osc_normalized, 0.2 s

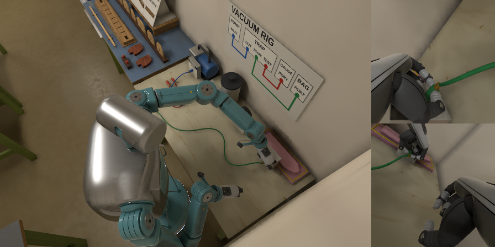R 432 -127 93, 12 0 -99, 99 2 12, 14, tips 17 26 106, 17 68 108, 6 43 74. L 642 25 36, 17 9 -98, -44 90 0, 2, tips 19 -35 106, 19 -60 109, 7 -45 63. Base. Camera 278 -357 1179, -1 50 -87, 99 -9 -6

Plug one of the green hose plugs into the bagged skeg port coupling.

[0.000, 0.000, 0.000, 0.000, 0.000, 0.000, 0.71, 0.000, 0.000, 0.000, 0.000, 0.000, 0.000, 0.000, 0.000, 0.000, 0.012, 0.002, 0.003, 0.000, 0.000, 0.000, 0.97, -0.019, 0.072, 0.035, -0.018, -0.078, 0.044, 0.000, 0.000, 0.000, 0.000, 0.000, 0.000]
